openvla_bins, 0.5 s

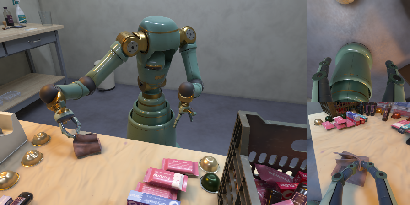R -237 97 598, 61 72 -33, -72 32 -61, 0, tips 0 -3 98, 0 7 98. L 137 96 915, -1 88 48, -86 24 -45, 83, tips 0 50 96, 0 -49 97. Camera 1165, 1 -88 -48

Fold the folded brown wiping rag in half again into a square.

124 128 136 126 127 124 0 128 128 128 128 128 128 128 128 128 128 128 128 255 128 128 128 128 128 128
